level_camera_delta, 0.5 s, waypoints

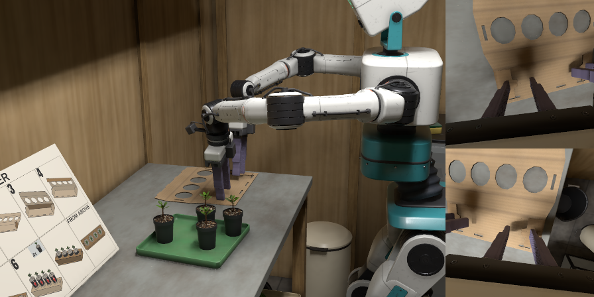R 34 657 1816, -7 98 -20, 29 22 93, 48. L -16 657 1649, 6 98 20, 29 -21 93, 48. Base. Camera 681, -1 30 95, 100 3 0

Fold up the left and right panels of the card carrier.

R500504503501500499497 L500503497500500500497 B499500500
